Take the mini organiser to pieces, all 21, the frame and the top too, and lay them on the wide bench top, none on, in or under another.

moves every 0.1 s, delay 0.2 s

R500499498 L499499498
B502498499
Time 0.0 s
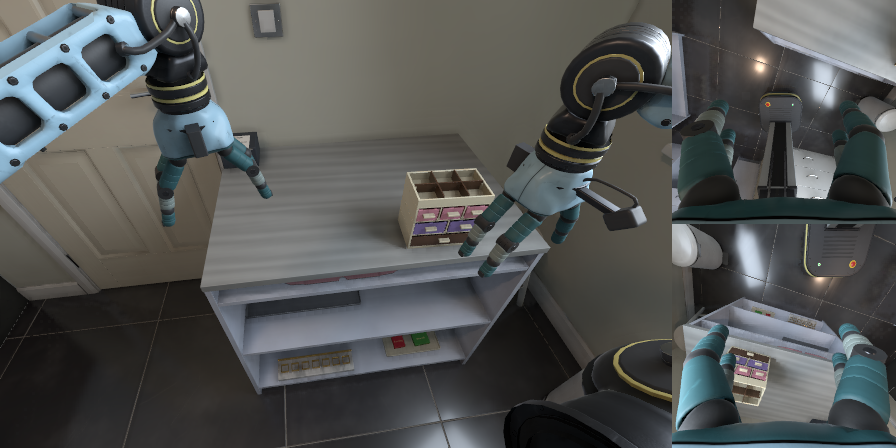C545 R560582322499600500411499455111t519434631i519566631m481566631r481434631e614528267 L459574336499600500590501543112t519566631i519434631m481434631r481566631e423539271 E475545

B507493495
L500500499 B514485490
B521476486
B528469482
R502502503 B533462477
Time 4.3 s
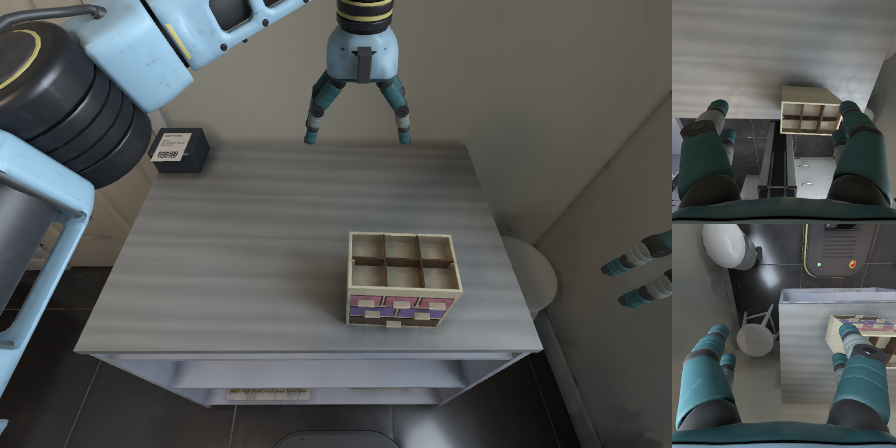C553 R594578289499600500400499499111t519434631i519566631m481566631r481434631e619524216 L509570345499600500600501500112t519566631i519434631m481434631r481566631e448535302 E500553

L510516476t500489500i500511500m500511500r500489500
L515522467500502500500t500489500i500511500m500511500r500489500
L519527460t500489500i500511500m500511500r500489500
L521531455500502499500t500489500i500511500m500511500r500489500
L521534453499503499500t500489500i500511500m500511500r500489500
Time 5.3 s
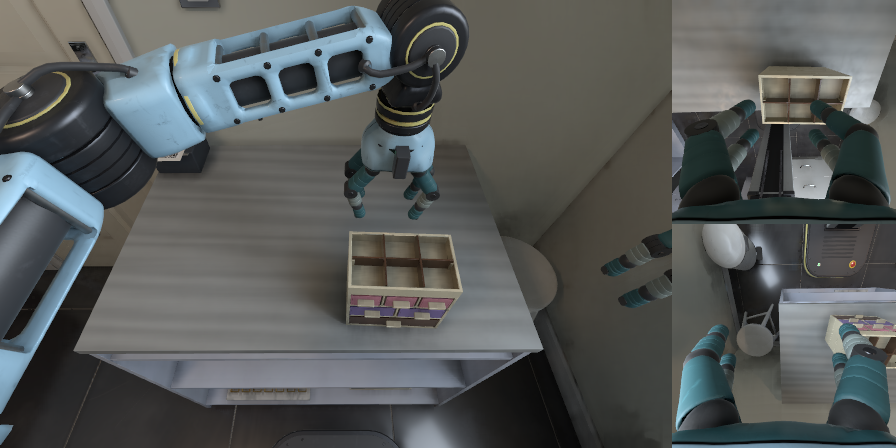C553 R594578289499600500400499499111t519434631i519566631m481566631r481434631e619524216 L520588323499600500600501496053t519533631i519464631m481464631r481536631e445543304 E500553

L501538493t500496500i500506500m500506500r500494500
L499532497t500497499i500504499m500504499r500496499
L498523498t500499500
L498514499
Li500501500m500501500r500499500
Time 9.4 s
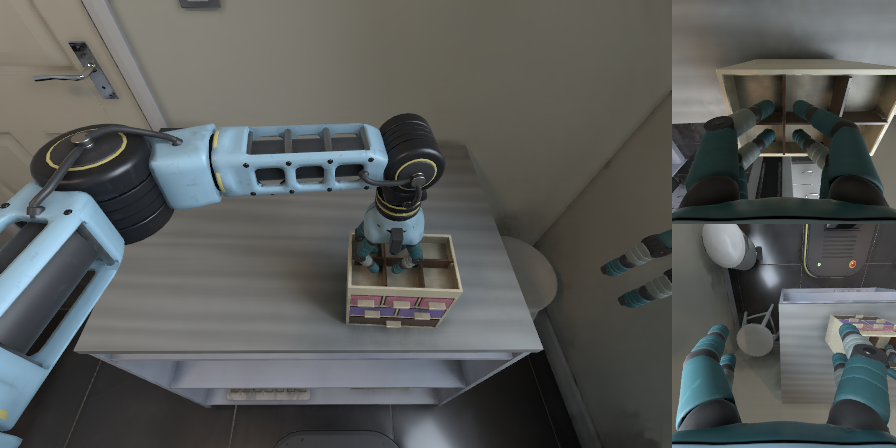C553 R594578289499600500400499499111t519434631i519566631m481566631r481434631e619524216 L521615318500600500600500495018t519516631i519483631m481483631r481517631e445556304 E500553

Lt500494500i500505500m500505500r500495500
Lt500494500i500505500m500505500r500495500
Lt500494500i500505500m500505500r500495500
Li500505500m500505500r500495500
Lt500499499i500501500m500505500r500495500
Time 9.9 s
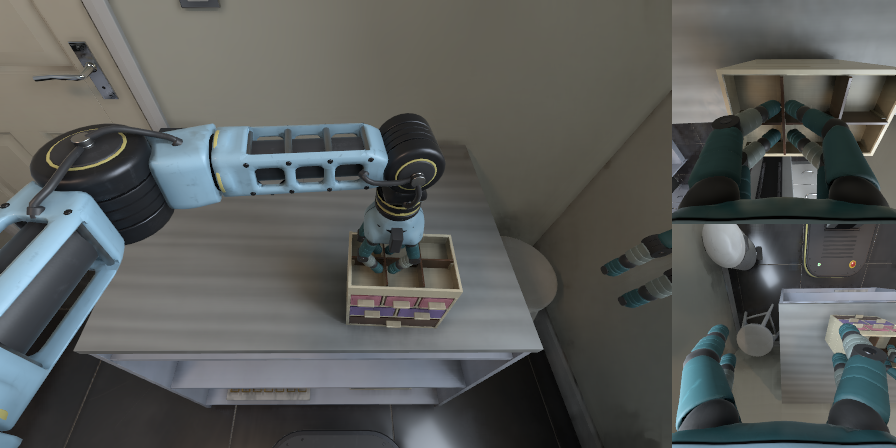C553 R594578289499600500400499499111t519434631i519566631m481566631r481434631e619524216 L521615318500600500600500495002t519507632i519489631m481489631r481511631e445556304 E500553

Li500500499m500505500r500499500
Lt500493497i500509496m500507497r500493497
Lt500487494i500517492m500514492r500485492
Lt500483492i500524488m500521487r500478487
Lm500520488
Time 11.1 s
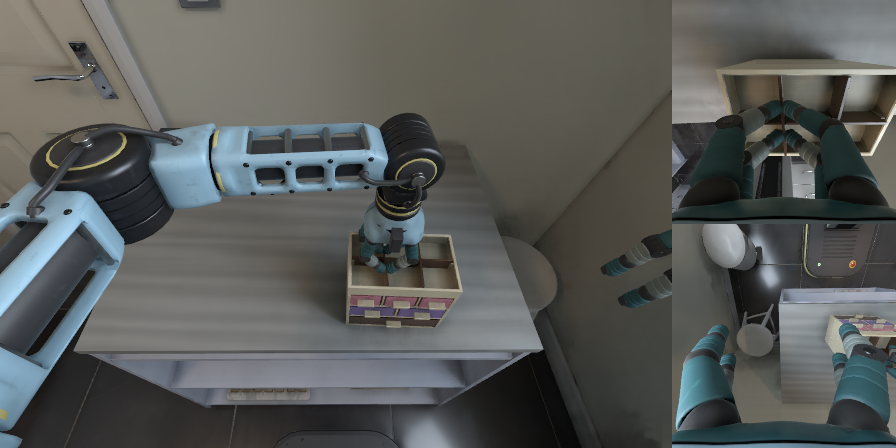C553 R594578289499600500400499499111t519434631i519566631m481566631r481434631e619524216 L521615318500600500600500495000t519504631i519491631m481494631r481507630e445556304 E500553

L499491500501499500500
L499491499
L499491500
L499492500500500500500
L499492500
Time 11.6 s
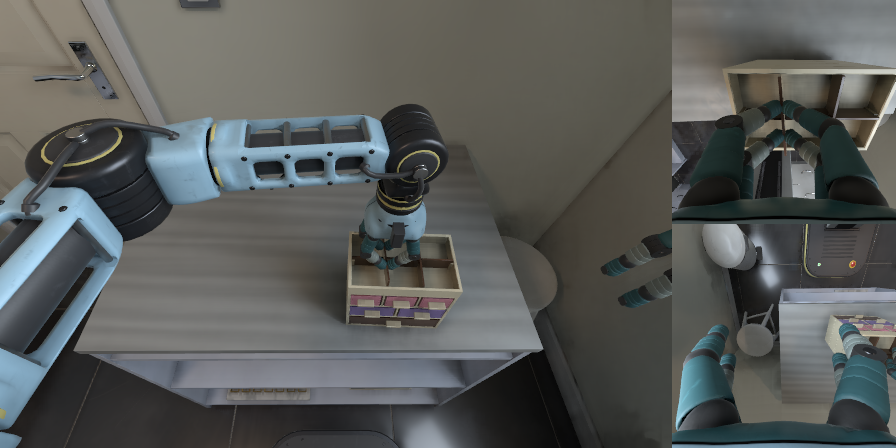C553 R594578289499600500400499499111t519434631i519566631m481566631r481434631e619524216 L522612319500600500600500496000t519504631i519491631m481494631r481507630e445554304 E500553

L499491500
L499491500
L499491500
L499491499
L499492499
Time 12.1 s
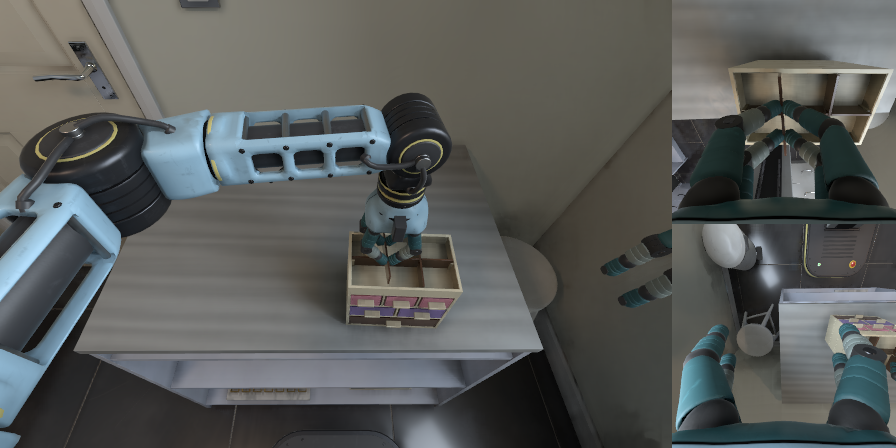C553 R594578289499600500400499499111t519434631i519566631m481566631r481434631e619524216 L522609319500600500600500496000t519504631i519491631m481494631r481507630e445553304 E500553

hold
hold
hold
hold
L497495499
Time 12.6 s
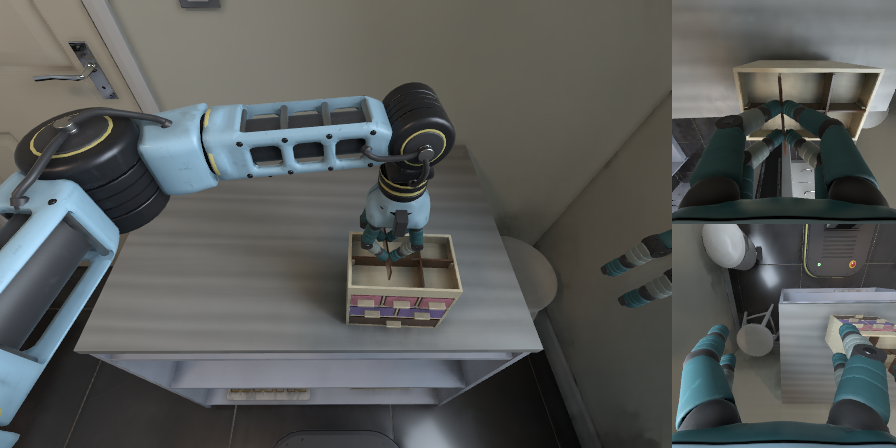C553 R594578289499600500400499499111t519434631i519566631m481566631r481434631e619524216 L522606319500600500600500496000t519504631i519491631m481494631r481507630e445552304 E500553

L495490501
L490483505
L485480509500499500500
L481484512502496499500
L479493514503492497500
L472504519505487495500
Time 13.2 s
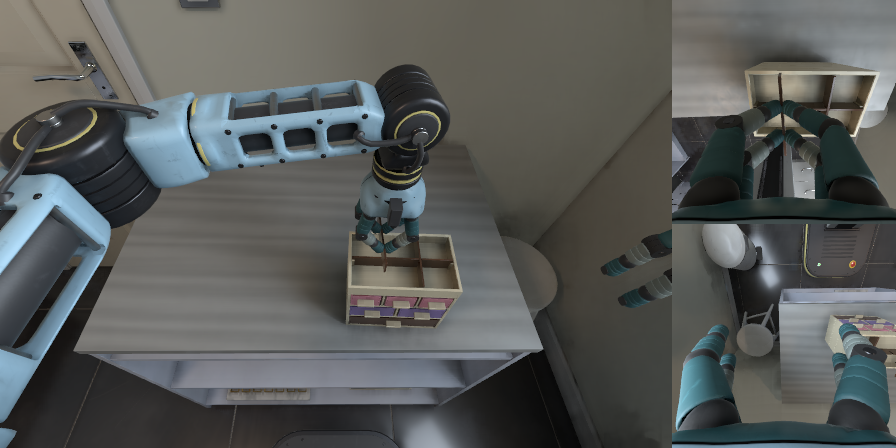C553 R594578289499600500400499499111t519434631i519566631m481566631r481434631e619524216 L519602321500600500600500496000t519504631i519491631m481494631r481507630e443550304 E500553

L465512526507483493500
L459517531508480493500
L456519534508479492500
L455520535508479492500t500486493i500523487m500520488
L455520535508479491500
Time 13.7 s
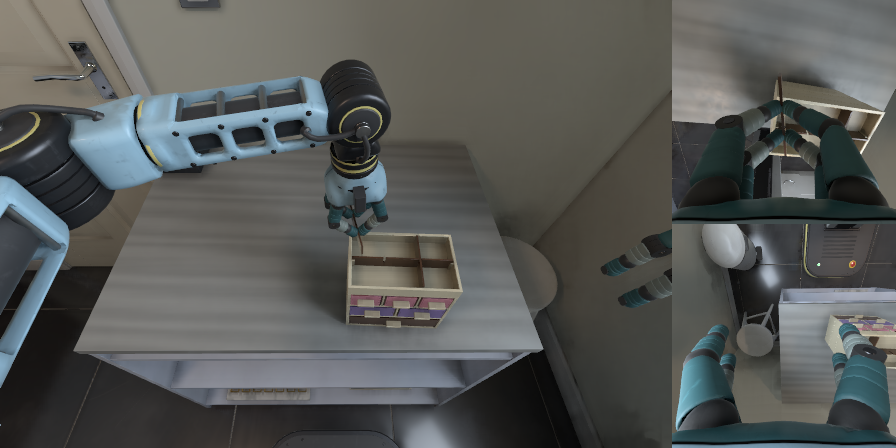C553 R594578289499600500400499499111t519434631i519566631m481566631r481434631e619524216 L506605332507599510598491518000t519504631i519491631m481494631r481507630e428552303 E500553

L455520535509479492500
L455520534509479492500
L455521535509479492500
L455521535509479491500
L456521536509479491500
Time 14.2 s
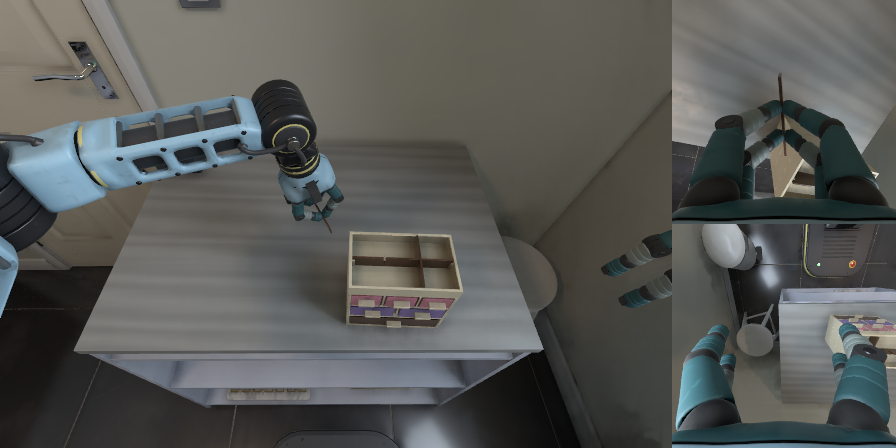C553 R594578289499600500400499499111t519434631i519566631m481566631r481434631e619524216 L491612345513597522589479540000t519504631i519491631m481494630r481507630e415556299 E500553

L455520536509479491500
L455519536509479491500
L455519536509479491500
L456520535509479492500
L456521536509478492500
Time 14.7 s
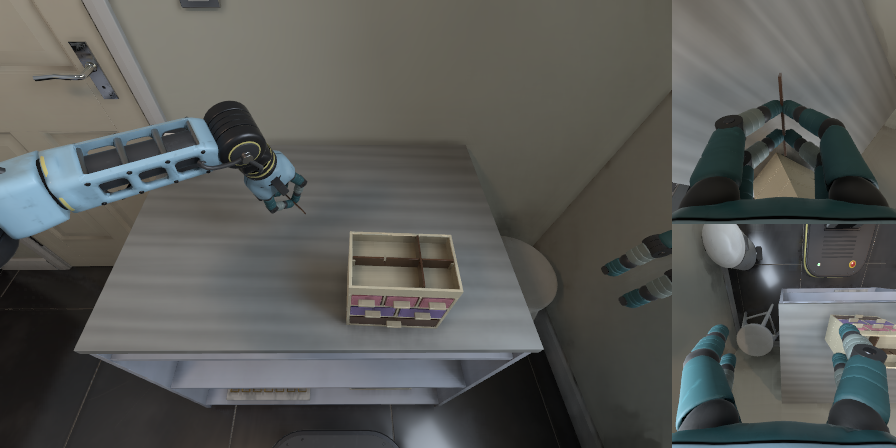C553 R594578289499600500400499499111t519434631i519566631m481566631r481434631e619524216 L475620361516592536572464560000t519504631i519491631m481494630r481507630e405561293 E500553

L456521535509479492500
L456520535509479491500
L456520535509479491500
L456520535509478491500
L456520535509478492500
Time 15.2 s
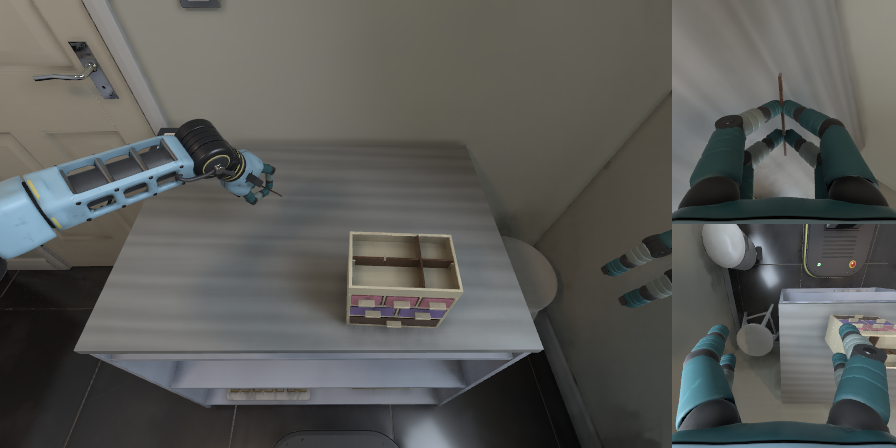C553 R594578289499600500400499499111t519434631i519566631m481566631r481434631e619524216 L456628377514585552545448573000t519504631i519491631m481494630r481507630e400567289 E500553

L457520535509478492500
L458520535509479492500
L460518534510479492500
L468514528509481492500
L477511519508483493500
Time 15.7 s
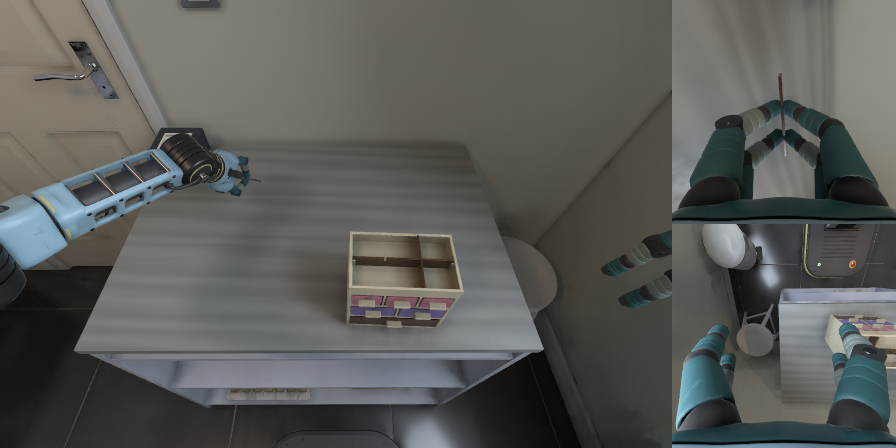C553 R594578289499600500400499499111t519434631i519566631m481566631r481434631e619524216 L439636391506577563517437575000t519504631i519491631m481494630r481507630e403572289 E500553

L485507512506487495500
L490506508504491497500
L490507509
L490509510
L490513510
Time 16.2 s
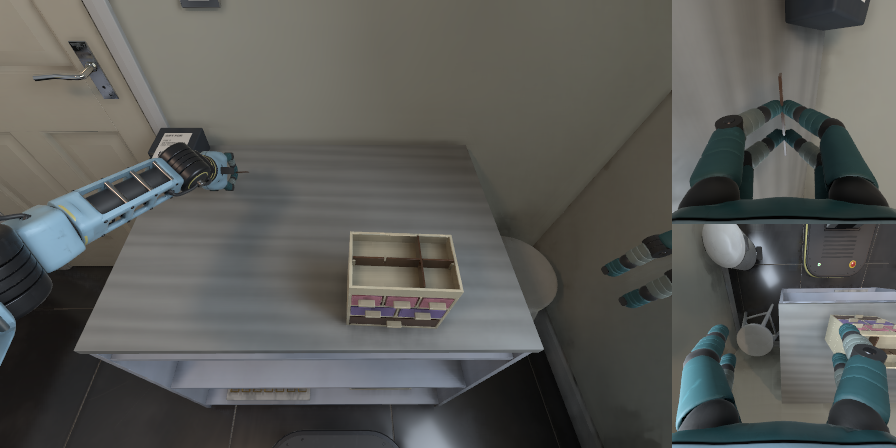C553 R594578289499600500400499499111t519434631i519566631m481566631r481434631e619524216 L432639397501572569501431572000t519504631i519491631m481494630r481507630e406576289 E500553

L492515509
L495517508
L497518506
L498517505
L499515504
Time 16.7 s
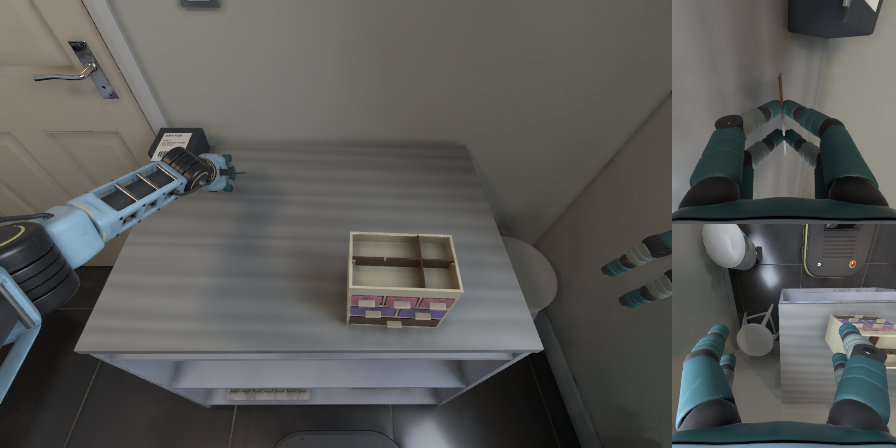C553 R594578289499600500400499499111t519434631i519566631m481566631r481434631e619524216 L429645401500572570500430572000t519504631i519491631m481494630r481507630e411578291 E500553

L499510502
hold
hold
L500500499
hold
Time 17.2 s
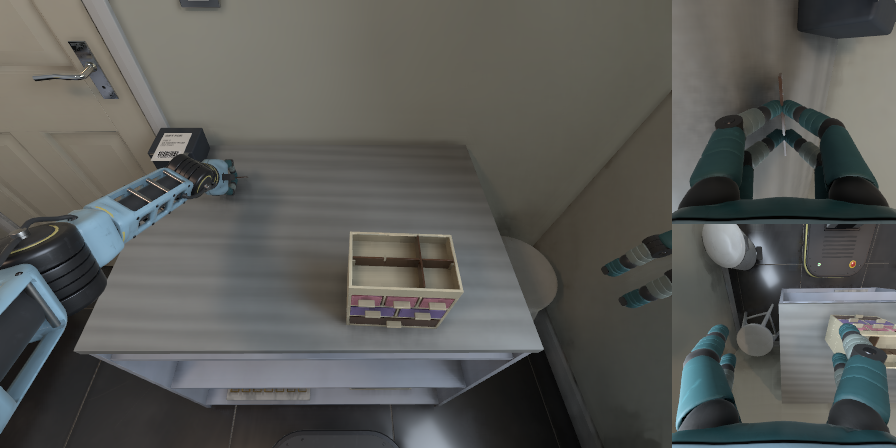C553 R594578289499600500400499499111t519434631i519566631m481566631r481434631e619524216 L429650403500572570500430572000t519504631i519491631m481494630r481507630e418580293 E500553

hold
hold
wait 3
L500498498
hold
hold
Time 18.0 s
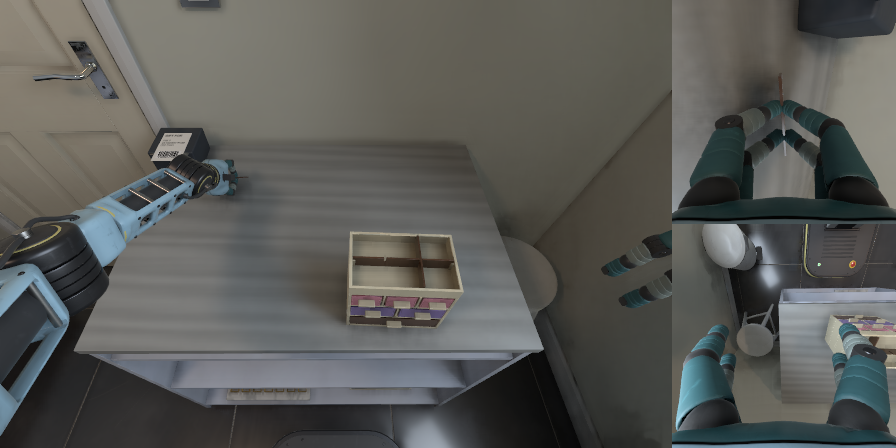C553 R594578289499600500400499499111t519434631i519566631m481566631r481434631e619524216 L429650403500572570500430572000t519504631i519491631m481494630r481507630e418580293 E500553

L500499498
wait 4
L499501499
L499502499
L500503499t500487494
L500503499
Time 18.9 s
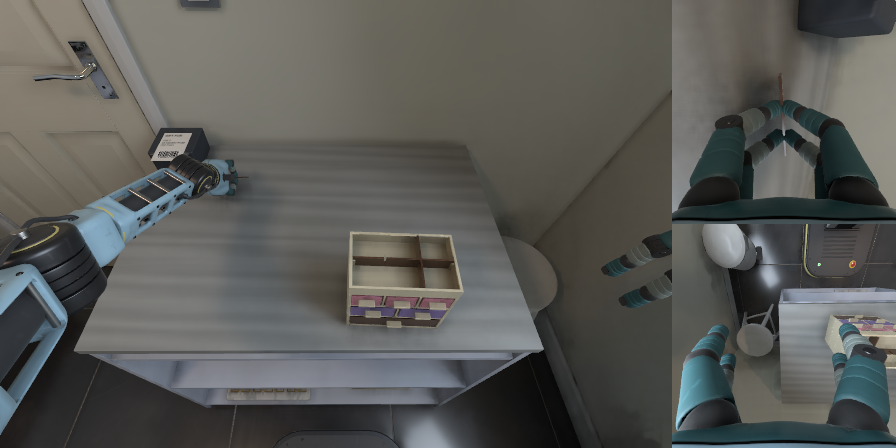C553 R594578289499600500400499499111t519434631i519566631m481566631r481434631e619524216 L429650403500572570500430572000t519504631i519491631m481494630r481507630e418580293 E500553

L500503499
hold
L500502498501500499500
L500502499
L500503499
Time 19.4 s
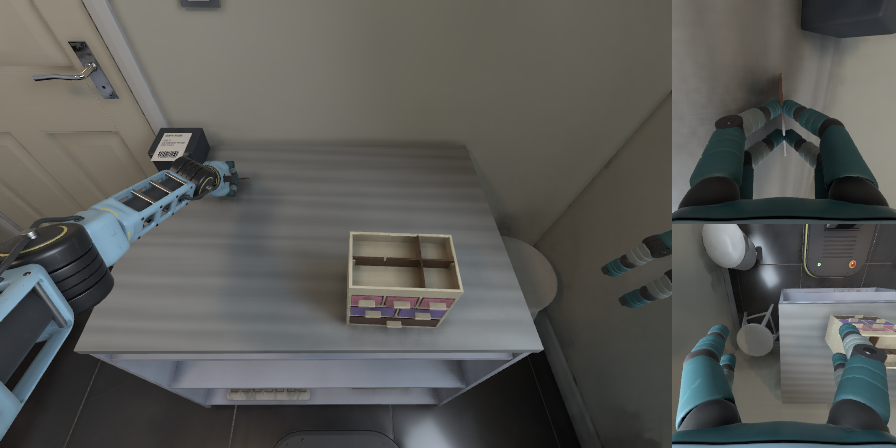C553 R594578289499600500400499499111t519434631i519566631m481566631r481434631e619524216 L429651403500572570500430572000t519504631i519491631m481494630r481507630e420581293 E500553

L500503499
L500503498
L500503498
L499499499
Lm500521487r501481489
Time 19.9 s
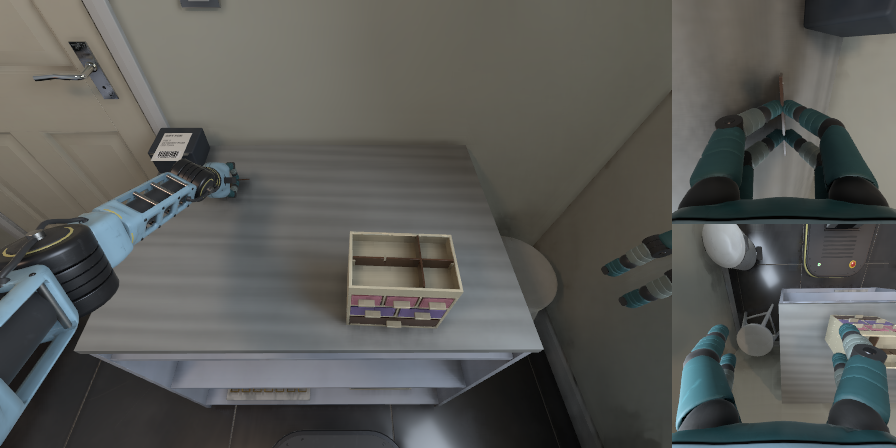C553 R594578289499600500400499499111t519434631i519566631m481566631r481434631e619524216 L429652403500571570500430571000t519505631i519492631m481494630r481507630e421581294 E500553

L499498499
hold
hold
hold
L500497498t500490495i500517491m500516491r500485492
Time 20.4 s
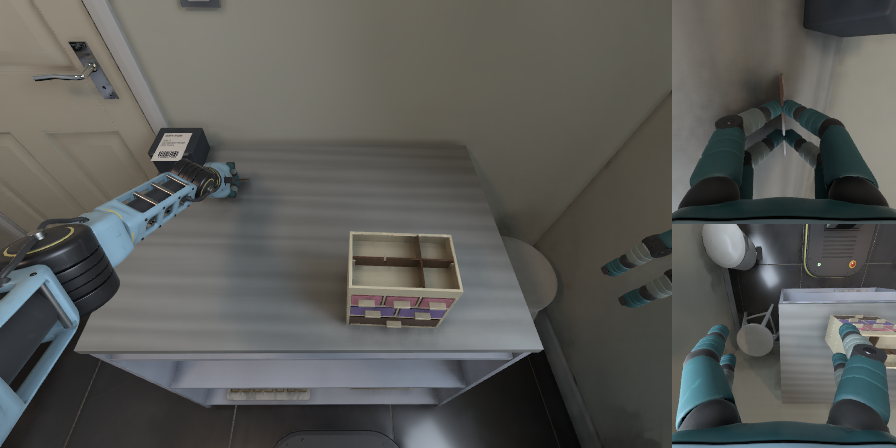C553 R594578289499600500400499499111t519434631i519566631m481566631r481434631e619524216 L429652403500571570500430571000t519505631i519492631m481494630r481507630e421581294 E500553

L500494497t500496499i500506498m500506498r500495498
L500492496t500501500i500499500m500499500r500501500
L500491494t500503500i500497500m500497500r500503500
L500492493t500505500i500495500m500495500r500505500
L500492492t500512499i500491499m500490500r500510500
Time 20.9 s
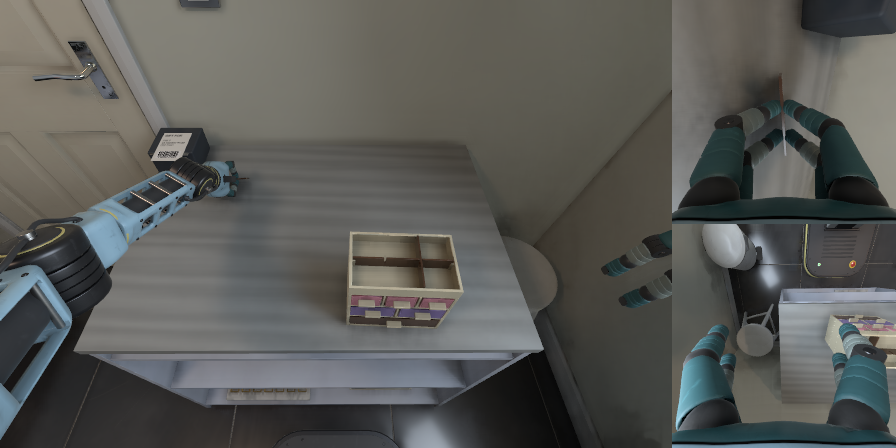C553 R594578289499600500400499499111t519434631i519566631m481566631r481434631e619524216 L429651403500571570500430571000t519506632i519490631m481492631r481508631e419581293 E500553

L499491490t500510499r500508500
L499489488t500506499i500497500m500495500r500504500
L499485484t500501500i500501500m500499500
L499482482
L500483482
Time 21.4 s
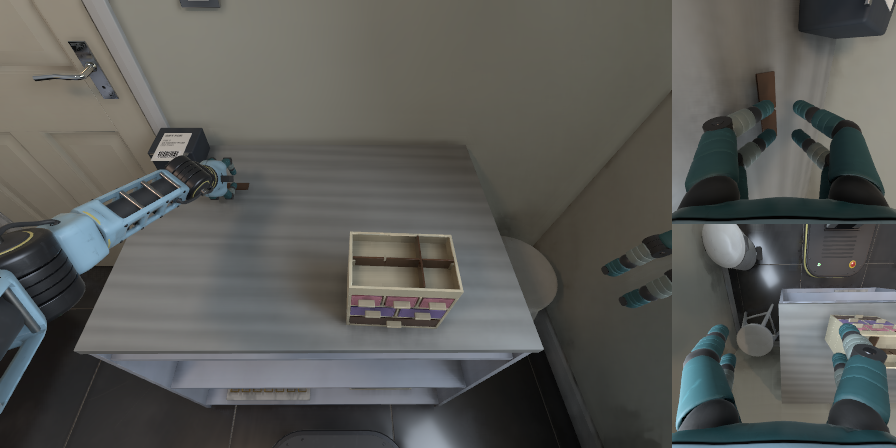C553 R594578289499600500400499499111t519434631i519566631m481566631r481434631e619524216 L429647399500571570500430571018t519517631i519482631m481483631r481517631e410579290 E500553

L500486485
L500491490
hold
hold
hold
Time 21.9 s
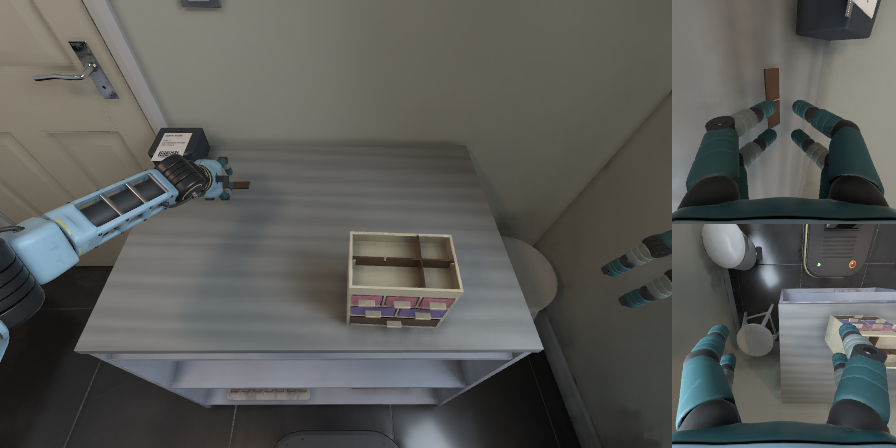C553 R594578289499600500400499499111t519434631i519566631m481566631r481434631e619524216 L429642395500571570500430571016t519516631i519484631m481484631r481516631e404578287 E500553

hold
L503497496499501501500
L507495494499503502500
L514491488498507503500
L520487484496510505500
L528483477495514506500
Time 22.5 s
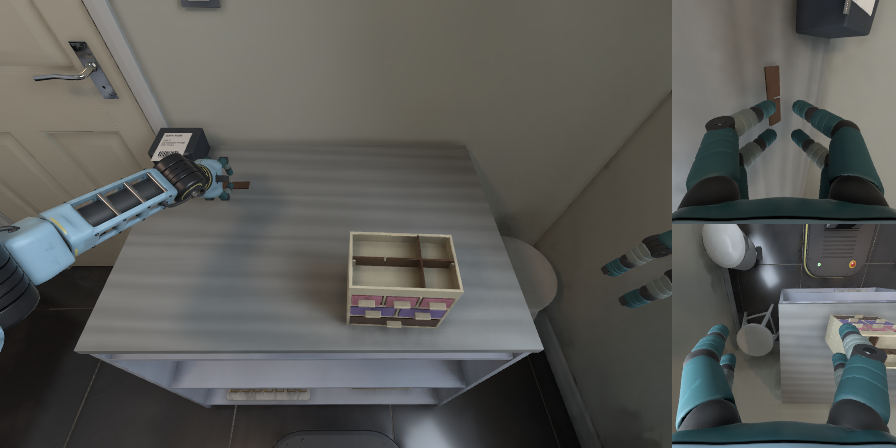C553 R594578289499600500400499499111t519434631i519566631m481566631r481434631e619524216 L431641393501572570501430572016t519516631i519484631m481484631r481516631e403577286 E500553

L535480473494518508500
L540477470493520509500
L543476468492522510500
L544475468491522510500e498482506
L544475467491522510500
